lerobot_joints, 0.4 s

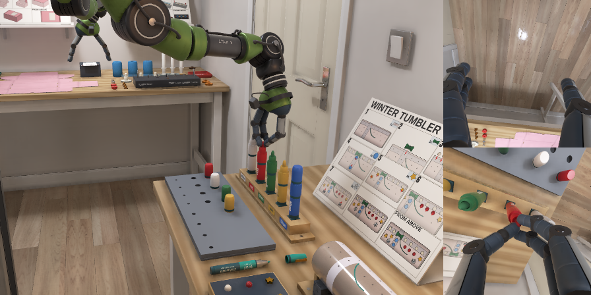R joints -12 26 57 -30 -81 -97, 603 -141 133, -11 15 -98, -36 91 18, 0, tips 0 -5 143, 12 9 147, -12 0 144. L joints 65 32 64 -38 -110 -74, 253 741 238, 0 0 -100, -100 0 0, 126, tips 0 75 145, 12 -74 147, -12 -74 147. Torso joints 842. Base. Camera 72 -1178 519, 34 88 -33, 93 -36 2
{"right_j1.pos": -11.8, "right_j2.pos": 26.0, "right_j3.pos": 56.6, "right_j4.pos": -29.9, "right_j5.pos": -80.8, "right_j6.pos": -96.6, "right_grip.pos": 0, "right_thumb_x.pos": 0.0, "right_thumb_y.pos": -5.1, "right_thumb_z.pos": 143.0, "right_index_x.pos": 11.5, "right_index_y.pos": 8.7, "right_index_z.pos": 146.5, "right_middle_x.pos": -11.5, "right_middle_y.pos": 0.4, "right_middle_z.pos": 143.6, "left_j1.pos": 64.9, "left_j2.pos": 31.5, "left_j3.pos": 64.0, "left_j4.pos": -38.3, "left_j5.pos": -110.2, "left_j6.pos": -73.8, "left_grip.pos": 100, "left_thumb_x.pos": 0.0, "left_thumb_y.pos": 75.2, "left_thumb_z.pos": 145.4, "left_index_x.pos": 11.5, "left_index_y.pos": -74.1, "left_index_z.pos": 146.5, "left_middle_x.pos": -11.5, "left_middle_y.pos": -74.1, "left_middle_z.pos": 146.5, "t1.pos": 841.5, "forward.pos": 0.0, "left.pos": 0.0, "turn_left.pos": 0.0}

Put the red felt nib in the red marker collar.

{"right_j1.pos": -11.8, "right_j2.pos": 25.4, "right_j3.pos": 57.8, "right_j4.pos": -29.7, "right_j5.pos": -81.5, "right_j6.pos": -97.1, "right_grip.pos": 0, "right_thumb_x.pos": 0.0, "right_thumb_y.pos": 6.8, "right_thumb_z.pos": 137.3, "right_index_x.pos": 11.5, "right_index_y.pos": -11.4, "right_index_z.pos": 136.5, "right_middle_x.pos": -11.5, "right_middle_y.pos": -6.4, "right_middle_z.pos": 140.1, "left_j1.pos": 65.0, "left_j2.pos": 31.5, "left_j3.pos": 64.1, "left_j4.pos": -38.4, "left_j5.pos": -110.2, "left_j6.pos": -73.9, "left_grip.pos": 100, "left_thumb_x.pos": 0.0, "left_thumb_y.pos": 75.2, "left_thumb_z.pos": 145.4, "left_index_x.pos": 11.5, "left_index_y.pos": -74.1, "left_index_z.pos": 146.5, "left_middle_x.pos": -11.5, "left_middle_y.pos": -74.1, "left_middle_z.pos": 146.5, "t1.pos": 841.2, "forward.pos": 0.2, "left.pos": 0.1, "turn_left.pos": 0.0}
